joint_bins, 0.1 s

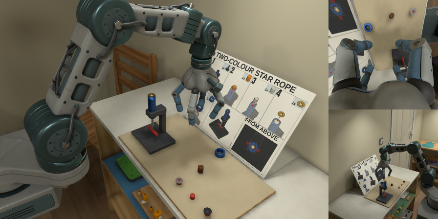R joints 39 -43 27 86 -1 68 -123, 615 -69 952, -1 0 -100, -61 79 1, 88, tips 0 -51 157, 55 0 158, 0 56 158, -56 0 158. Torso joints 559. Camera 152 -636 1440, 43 71 -55, 86 -51 0

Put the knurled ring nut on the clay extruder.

128 133 140 122 128 123 120 106 128 131 128 125 128 128 128 125 128 131 128 128 128
